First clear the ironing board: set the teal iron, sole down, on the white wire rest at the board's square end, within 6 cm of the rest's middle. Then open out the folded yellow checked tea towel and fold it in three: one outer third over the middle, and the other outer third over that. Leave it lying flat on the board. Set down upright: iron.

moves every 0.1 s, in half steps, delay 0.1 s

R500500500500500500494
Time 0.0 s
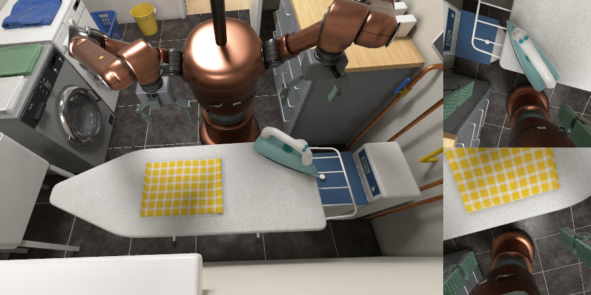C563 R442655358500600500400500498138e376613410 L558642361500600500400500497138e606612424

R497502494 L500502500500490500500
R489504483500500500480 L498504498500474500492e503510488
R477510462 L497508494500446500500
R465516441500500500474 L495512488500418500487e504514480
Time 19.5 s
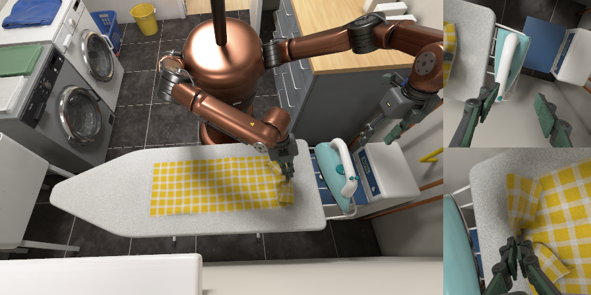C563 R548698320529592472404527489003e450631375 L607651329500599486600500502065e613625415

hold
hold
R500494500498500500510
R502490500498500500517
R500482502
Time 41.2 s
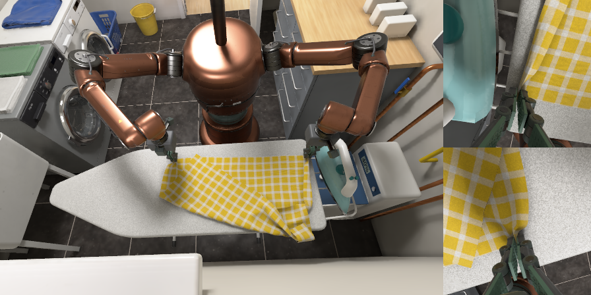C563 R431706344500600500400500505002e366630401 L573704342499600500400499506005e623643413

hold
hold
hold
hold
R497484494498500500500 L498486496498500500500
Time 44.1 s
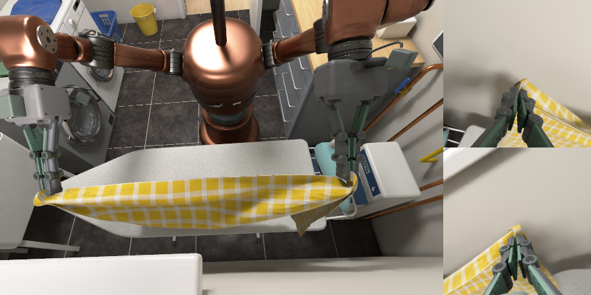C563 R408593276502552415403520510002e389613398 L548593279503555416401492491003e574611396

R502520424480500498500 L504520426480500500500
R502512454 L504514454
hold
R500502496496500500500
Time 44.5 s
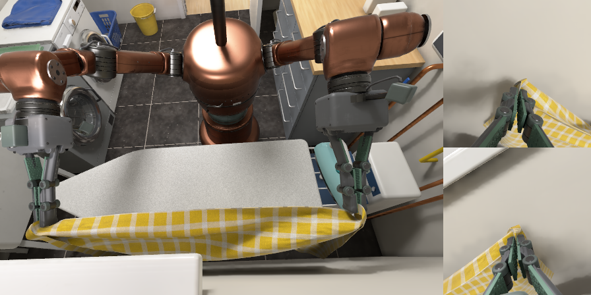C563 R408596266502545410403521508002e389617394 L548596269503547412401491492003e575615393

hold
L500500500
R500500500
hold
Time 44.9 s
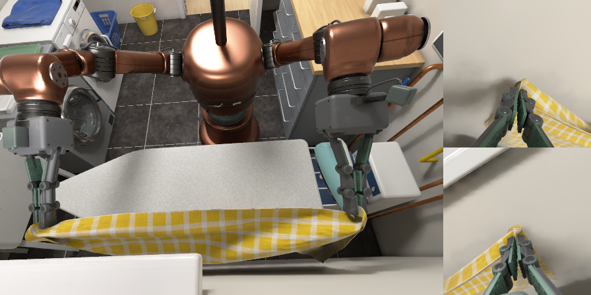C563 R408596266502544410403521508002e388617394 L548596269503547412401491492003e575615393

hold
hold
hold
hold
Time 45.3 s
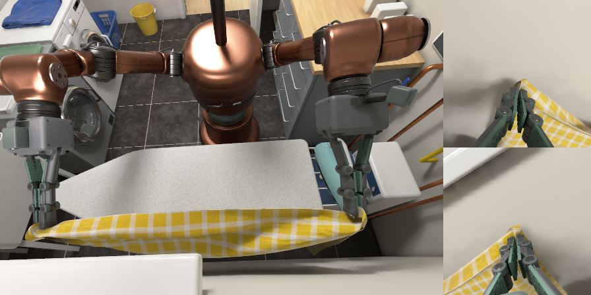C563 R408596266502544410403521508002e388617394 L548596269503547412401491492003e575615392

hold
hold
hold
hold
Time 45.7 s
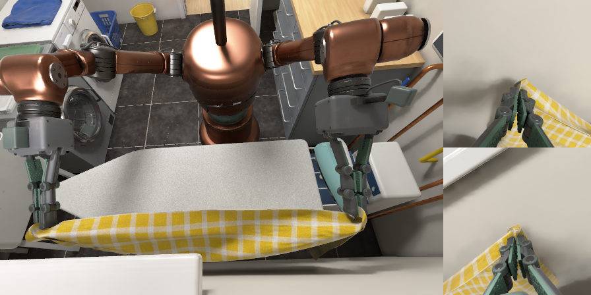C563 R408596266502544410403521508002e388617394 L548596269503547412401491492003e574615392

hold
hold
hold
hold
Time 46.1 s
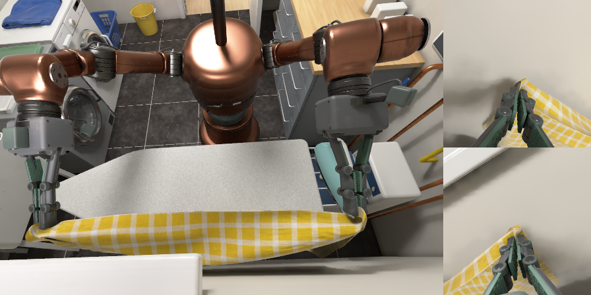C563 R408596266502544410403521508002e388617394 L548596269503547412401491492003e574615392

hold
hold
hold
hold
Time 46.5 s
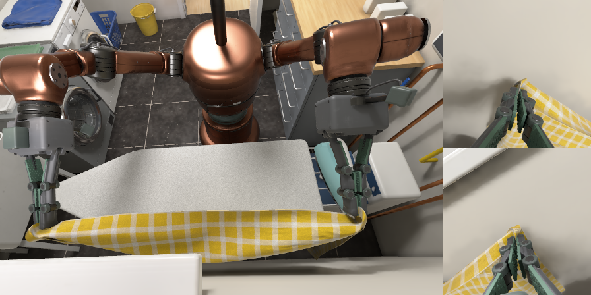C563 R408596266502544410403521508002e388617394 L548596269503547412401491492003e574615392

hold
hold
hold
hold
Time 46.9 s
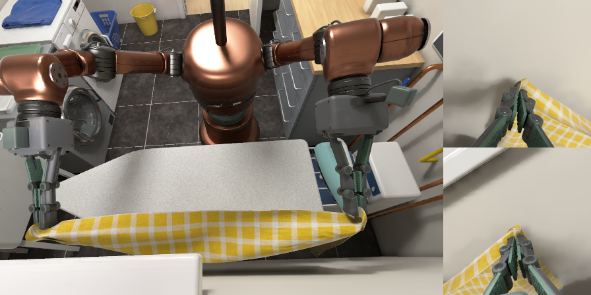C563 R408596266502544410403521508002e388617394 L548596269503547412401491492003e574615392

hold
hold
hold
hold
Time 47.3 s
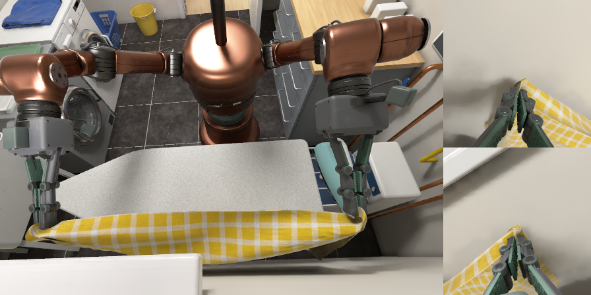C563 R408596266502544410403521508002e388617394 L548596269503547412401491492003e574615392

hold
hold
hold
hold
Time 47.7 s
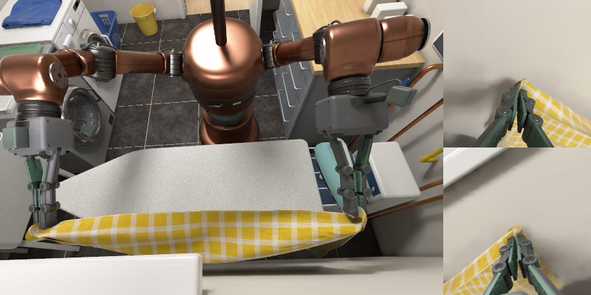C563 R408596266502544410403521508002e388617394 L548596269503547412401491492003e574615392

hold
hold
R500512502504500500500 L500514502504500500500
R500530502510500501500 L500532502508500501500
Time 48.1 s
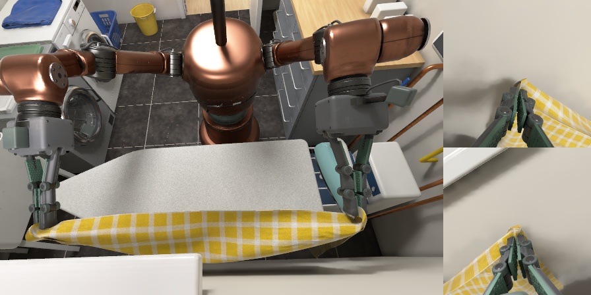C563 R408596266502544410403521508002e388617394 L548596269503548412401491492003e575615392

R498558502520500502500 L502560502516500501500
R498582504526498502500 L502584504522500500500
R497610512536498503500 L503612510530500500500
R496630522542496503500e493518489 L502630522536502499500
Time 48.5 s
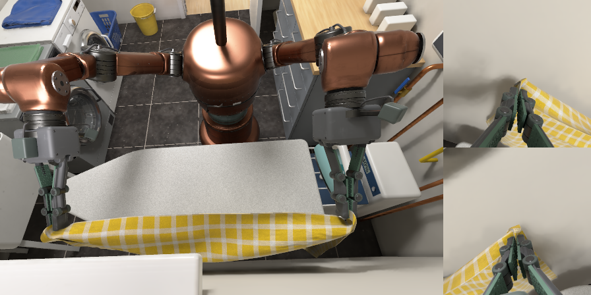C563 R408608266502555417402519510002e388619392 L549608270502557418401492491003e577618391

R494640546544496504500 L500640546540502499500
R496638570544494506500 L500640570540502499500e553518510
R496630596540494505500 L500632596540502499500
R497622612538492505500 L499622612538504497500
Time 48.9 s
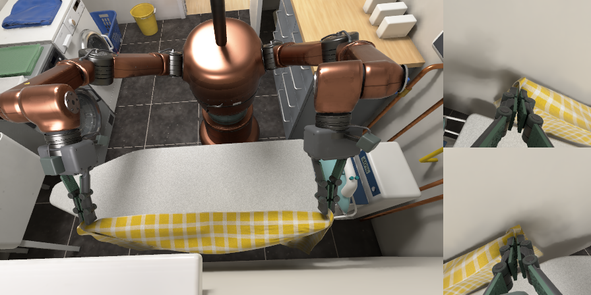C563 R407629273502571430402514512002e384621392 L549629277502571430401494491003e583621391

R496616620536492507500 L498616620536504497500
R496616622536492507500 L498616622536504499500
R496614624536490507500e438520547 L500614624536504499500
R498614624536490505500e444520546 L500614624536504499500
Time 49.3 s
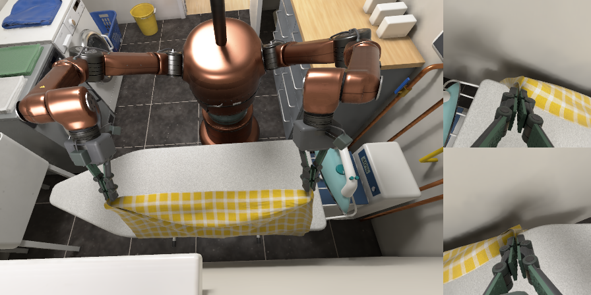C563 R407648292501583444401508509002e372625400 L548648295502583444400497492003e595624396

R498614622536490505500 L498614622536504499500
R498614622536490505500 L498614622534504499500e548524526
R498616620536490505500 L498614620534504499500e546524526
R498614622536490503500 L498614622534504499500e542526524
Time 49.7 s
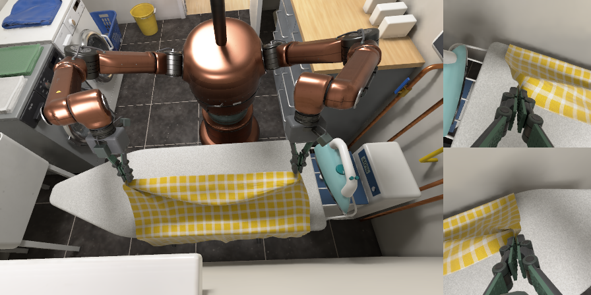C563 R406670314501593463400502504002e360630409 L548670318502593463400499494003e606629403

R498608624534490503500 L498610624534504501500e540528521
R498602626532490503500 L498602626532504501500e540528523
R498588622528492502500 L498588622530504500500e538524525
R498572620524494500500 L498572620526504500500e534520527
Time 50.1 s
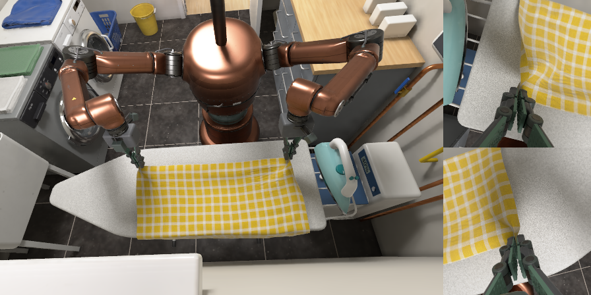C563 R406687334500598480400500499002e353635416 L547687338501598479400500496003e613633407

R498556616520496500500 L498556616522502502500e532516531
R497544614518498499500 L499544614518502501500e529514533
R499534614516498501500 L499534614514500501500e531510539
R498526616514500501500 L498526616514500499500
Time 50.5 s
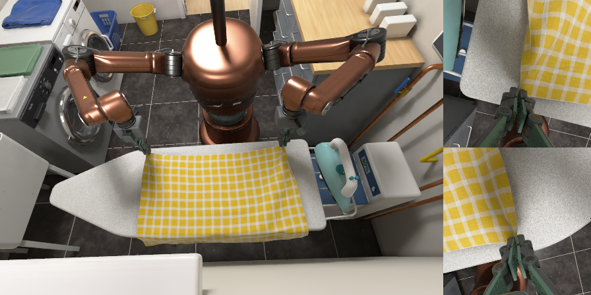C563 R405695351501599489400500498002e348639422 L547695354500599488400500497003e617635411

R498524616512500501500 L498524616512500499500
R497522614512500499500 L499522614512500499500
R497520608512500499500 L499520610512500501500
R498518600512500501500 L498518602512500501500
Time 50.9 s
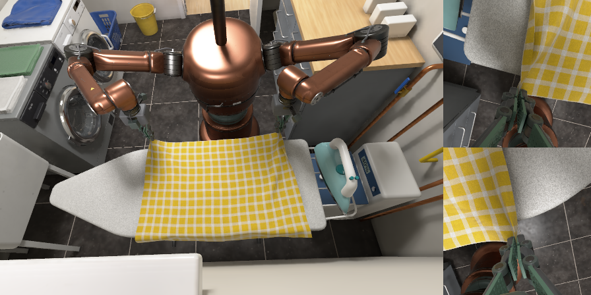C563 R405699372500600496400500497002e342646434 L546699375501600495400500497003e623637419

R499514580510500501500 L497514580
R499510560 L499512560508500501500e510500523
R499506536 L499506534e505498514
hold
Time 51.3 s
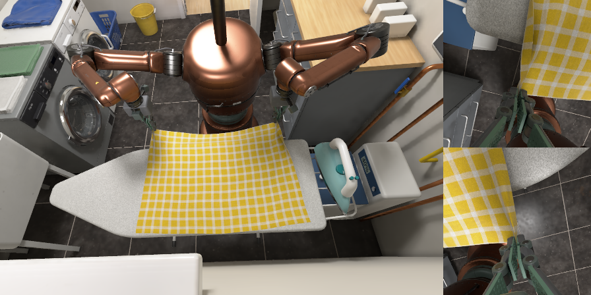C563 R404701383500600500400500498002e340650439 L546701387500600499400500497003e625638423

hold
hold
hold
hold
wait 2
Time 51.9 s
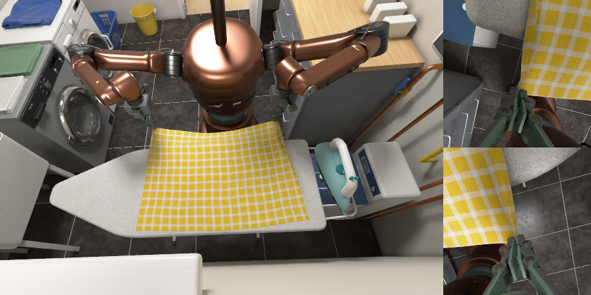C563 R404701384500600500400500498002e339650440 L546701387500600500400500497003e625638423

hold
R499490490500514496500 L503490492500486500500
R498480480501532490500 L504480480500468502500
R497464462503556484500 L505464464500444504500
R496454450506578478500 L504454450502424504500
R495448437510592475500 L505446440502408506500e489482493
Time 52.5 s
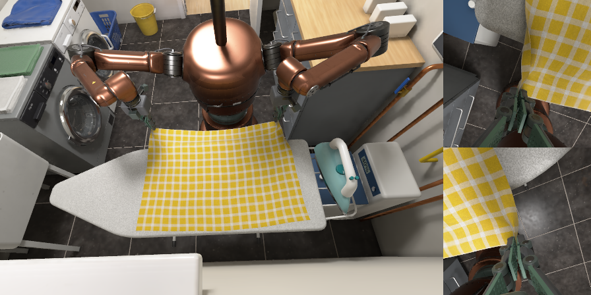C563 R404699381505600500401504512002e339650440 L546699384499600500401499483003e625638423

R495448433514600471500 L505446436502400506500
R497452434518602471500 L505450434503396506500
R499456434522602472500 L505456434505396506500
R500464432526600472500 L506462432505396506500e483484485
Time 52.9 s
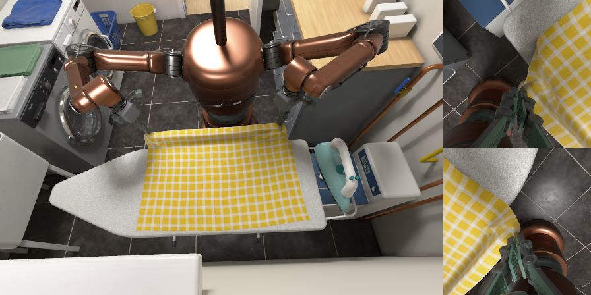C563 R404689369522597502428515567002e341648436 L547689373495600500429497429003e622635420

R500470430530600472500 L506468432505396506500e481484484
R502478428534598473500e512486475 L506476430507396507500e481484484
R504486426538598473500 L508486428509394507500e482488480
R506496424542596475500 L510498427509394507500e482490478
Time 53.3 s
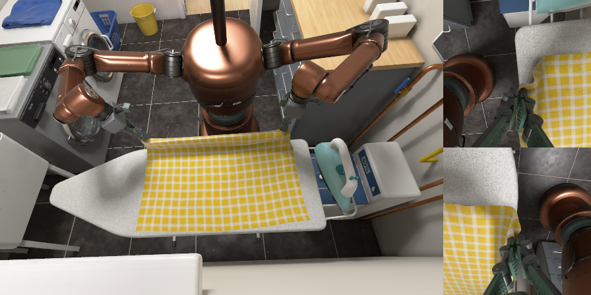C563 R404685358539592502477507597002e343646431 L548684362490600500481499402003e619632417

R506506424546596478500 L512506427512394505500e482492476
R508518424550596482500 L514516427512394503500e480494474
R512526423551594488500 L514524425512394503500e480496472
R514536425555594492500 L516534427514392501500e478498470
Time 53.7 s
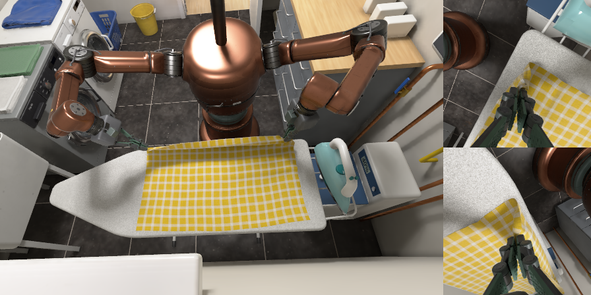C563 R405686345551586502530480593002e346643425 L550685350487599501540506408003e616631413

R518540427554592498500 L518540429514392501500e478498470
R520546429552590500500 L518544433512396499500
R520548433550584502500 L520546433512402499500
R521548438548578502500e527506442 L519548439510410499500
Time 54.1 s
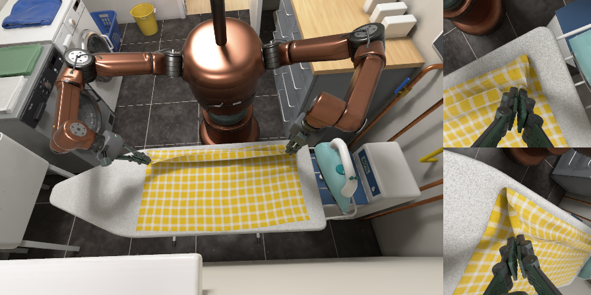C563 R408693333553585502569455557002e351641415 L553692338486599501584512448003e612631407

R521548444544572502500 L521548444510416501500
R520542451536562501500 L516542453508430501500
R515534461528550500500 L515534463506444500500
R510520477 L508520477504466500500
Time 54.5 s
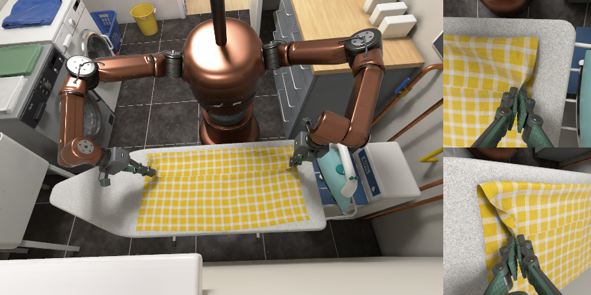C563 R412700324553585502584447514002e355642407 L556700329486599501599514491003e610633403

R505508488508516501500
hold
hold
L502498502
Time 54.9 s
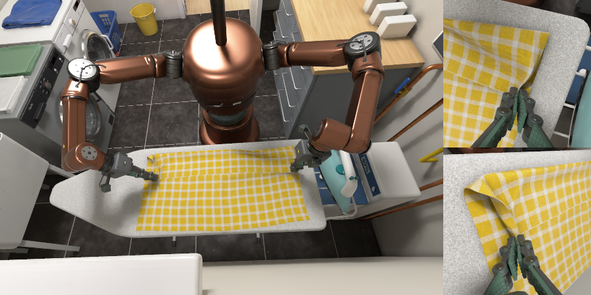C563 R412702321553585501585447502002e356642405 L556702326486599500599514502003e609633402

R500500502
hold
hold
R500498502 L500498502
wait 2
R500498502 L502504506498498494500
L501510510499498488500
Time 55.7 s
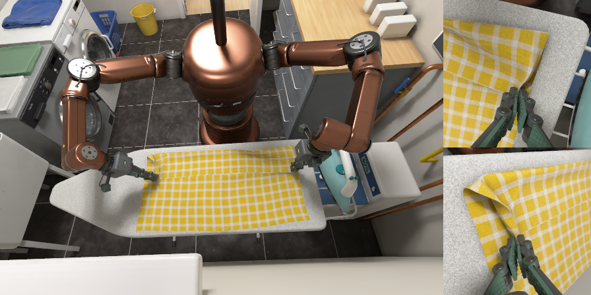C563 R412702322553585501585447502002e355642406 L557701327486599500599514502003e609633402

L501512510499500482500e482480497
L500510506500500480510
R492500499 L494506503499500482504
R484500499 L488502501499500486514
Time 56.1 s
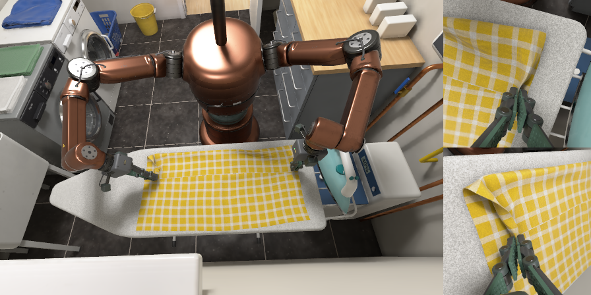C563 R412702322553585501585447502002e355642406 L557703328495600500600505502006e606630401

R474500498 L484500501
R468498497 L480498500500500496529
R462498497 L480498500
R458498497 L478498500500500498534
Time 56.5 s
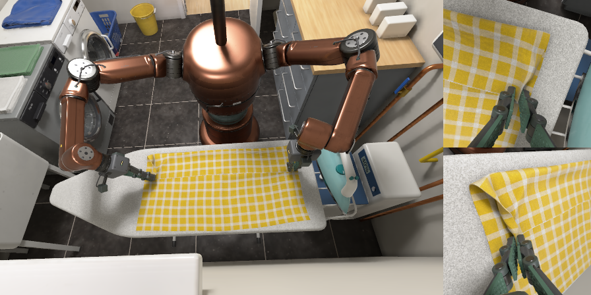C563 R408702321553585501585447502002e355643406 L554703328500600500600500502019e603629399

R460500497 L478498500
R464500497 L480498500500500500524
R472500498 L484496501
R480498498 L490496501
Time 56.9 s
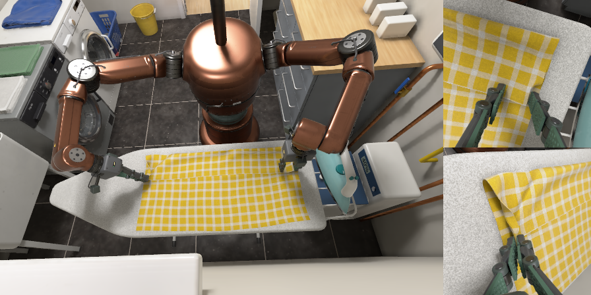C563 R402702320553585501585447502002e354644406 L551703328501600500600499502054e601629398

L494496502
hold
hold
hold
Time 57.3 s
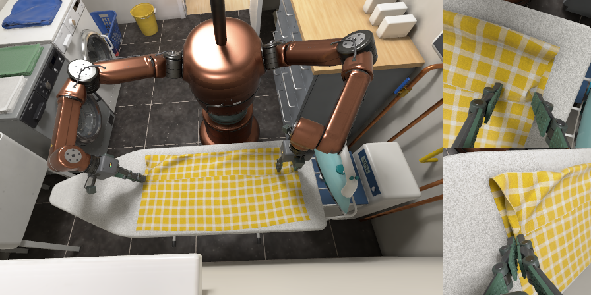C563 R400702320553585501585447502002e354644406 L549703328500600500600500502056e601628398

hold
hold
hold
R500498498
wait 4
